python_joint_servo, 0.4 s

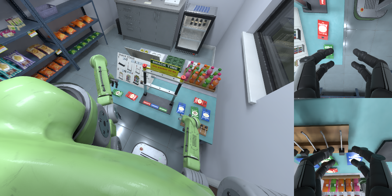R joints -6 -22 33 73 13 -65 -62, 500 -170 63, 47 -2 -88, 4 100 0, 41, tips 18 -28 146, 18 29 146, -18 28 146, -18 -28 147. L joints 39 -17 81 46 56 -143 17, 404 463 288, 0 0 -100, -100 0 0, 45, tips 18 31 146, 18 -30 146, -18 -30 146, -18 30 146. Torso joints 832. Base. Camera 94 28 913, 47 21 -86, 40 -92 0
right.servo_j([-0.105, -0.392, 0.578, 1.273, 0.228, -1.138, -1.084])
right.gripper.move(0.041)
right.move_thumb(0.018, -0.028, 0.146)
right.move_index(0.018, 0.029, 0.146)
right.move_middle(-0.018, 0.028, 0.146)
right.move_ring(-0.018, -0.028, 0.147)
left.servo_j([0.687, -0.295, 1.422, 0.798, 0.976, -2.488, 0.292])
left.gripper.move(0.045)
left.move_thumb(0.018, 0.031, 0.146)
left.move_index(0.018, -0.030, 0.146)
left.move_middle(-0.018, -0.030, 0.146)
left.move_ring(-0.018, 0.030, 0.146)
torso.move(0.832)
base.move(0.000, 0.000, 0.000)

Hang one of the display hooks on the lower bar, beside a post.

right.servo_j([-0.104, -0.384, 0.569, 1.263, 0.224, -1.125, -1.088])
right.gripper.move(0.028)
right.move_thumb(0.018, -0.024, 0.146)
right.move_index(0.018, 0.021, 0.146)
right.move_middle(-0.018, 0.023, 0.146)
right.move_ring(-0.018, -0.022, 0.147)
left.move_ring(-0.018, 0.029, 0.146)
